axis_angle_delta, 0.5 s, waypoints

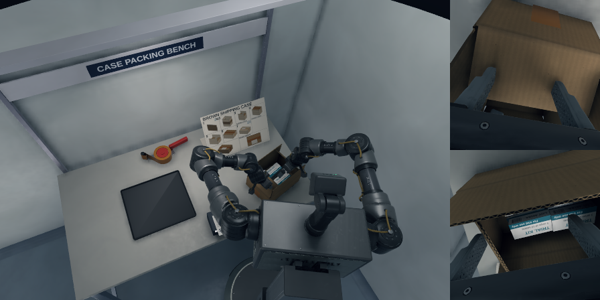R 553 -8 176, 15 14 -98, -72 70 -1, 110. L 476 110 153, 32 -31 -90, 69 72 0, 76. Base. Camera -330 277 1649, 55 4 -83, 10 -100 2

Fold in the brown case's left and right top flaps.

right position: -2.4 2.3 -5.0; rotation: 0.57 0.79 0.22 0.6; gripper: 11.0
left position: 1.1 -1.1 -4.3; rotation: -0.70 -0.72 0.00 8.6; gripper: 7.6
base: 0.0 0.0 0.0
